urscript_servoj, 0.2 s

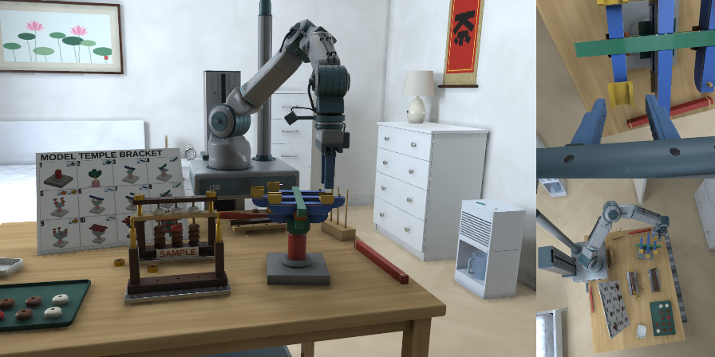R joints -46 47 -50 86 39 65 90, 616 145 1010, 0 0 -100, -98 22 0, 45. Torso joints 561. Base. Camera 1556 -215 1217, -95 22 -20, 23 97 1
servoj([-0.7973, 0.8211, -0.8801, 1.4993, 0.6742, 1.1396, 1.5755])
rq_move(152)
set_torso([0.561])
set_base([0.000, 0.000, 0.0000])

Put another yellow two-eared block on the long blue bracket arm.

servoj([-0.8924, 0.7623, -0.9178, 1.5787, 0.6556, 1.1306, 1.5640])
set_base([0.000, 0.000, -0.0001])
